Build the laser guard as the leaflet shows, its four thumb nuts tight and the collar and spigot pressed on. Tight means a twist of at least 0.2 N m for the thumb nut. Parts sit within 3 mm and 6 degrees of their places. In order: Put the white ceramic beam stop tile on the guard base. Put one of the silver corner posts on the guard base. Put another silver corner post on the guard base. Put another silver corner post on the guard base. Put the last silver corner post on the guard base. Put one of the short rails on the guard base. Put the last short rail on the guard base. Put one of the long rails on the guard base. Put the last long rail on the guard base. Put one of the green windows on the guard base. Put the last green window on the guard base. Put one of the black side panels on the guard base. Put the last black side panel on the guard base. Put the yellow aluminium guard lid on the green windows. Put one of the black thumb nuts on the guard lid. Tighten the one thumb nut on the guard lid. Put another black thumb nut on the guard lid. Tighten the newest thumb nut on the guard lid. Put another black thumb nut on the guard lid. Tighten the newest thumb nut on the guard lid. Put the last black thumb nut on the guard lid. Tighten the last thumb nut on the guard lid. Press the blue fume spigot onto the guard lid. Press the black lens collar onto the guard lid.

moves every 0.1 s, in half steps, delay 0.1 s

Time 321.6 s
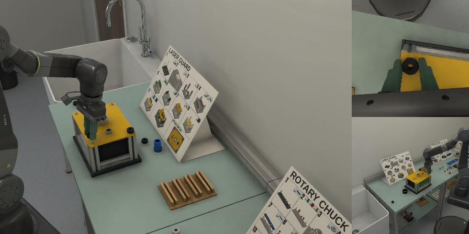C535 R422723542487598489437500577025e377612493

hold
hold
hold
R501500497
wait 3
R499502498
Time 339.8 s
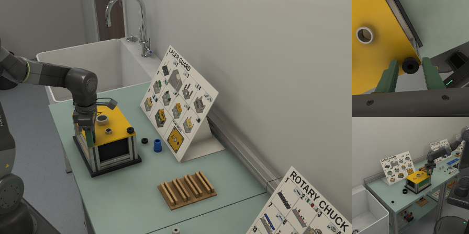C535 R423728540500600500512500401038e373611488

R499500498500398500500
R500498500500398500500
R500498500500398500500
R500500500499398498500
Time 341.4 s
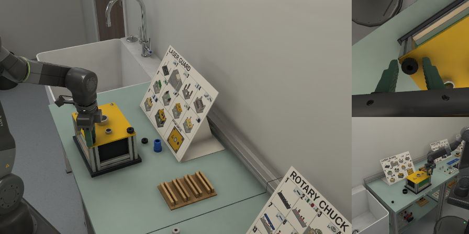C535 R423728541500600500496500600038e373611489

R499502498502402499500
R499500498500420500500
R500498500500442500500
R502500499500468500500
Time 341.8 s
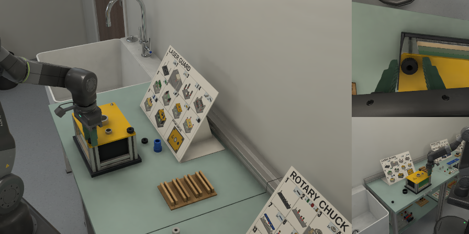C535 R423728541500600500436500576038e373611488

hold
R499500498
hold
R499498498500500500462
R500498500
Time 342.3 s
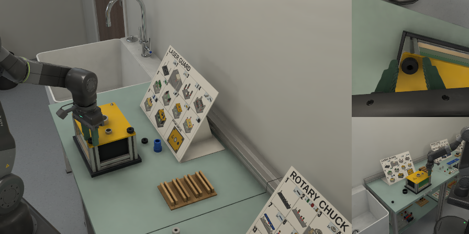C535 R423728541500600500429500570038e373611489

hold
hold
hold
hold
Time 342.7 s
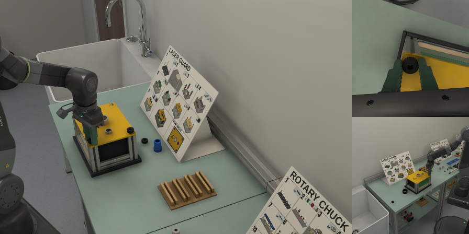C535 R423728541500600500429500570025e373611488

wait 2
R498500501500526500500
R500500500500554500500
R500500500500578500500
R500500500500594500500
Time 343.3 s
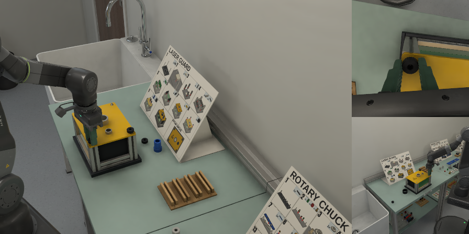C535 R423728541500600500444500583025e373611489

R500500500500600500500
R500502500500602500500
R500500500500602500500
R500500500500602500500
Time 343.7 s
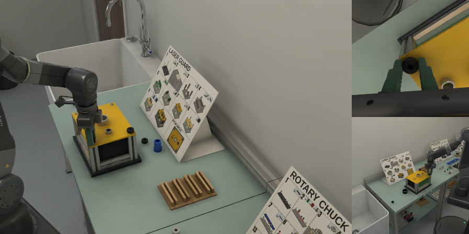C535 R423728541500600500503500600025e373611488

R500500500500602500500
R500500500500602500500
R500500500500602500500
R500500500500602500500
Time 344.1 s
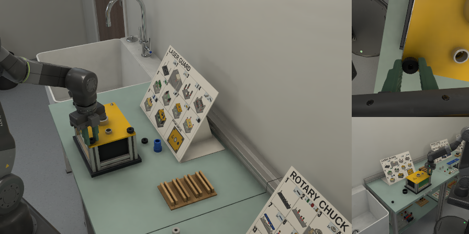C535 R423728541500600500578500562025e373611488

R500500500500602500500
R500500500500602500500
R500500500500602500500
R500500500500602500500
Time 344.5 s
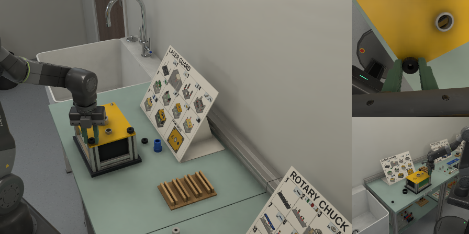C535 R423728540500600500600500491025e373611489

R500500500500602500500
R498498501500602500500
R498498501500602500500
R498498501500602500500
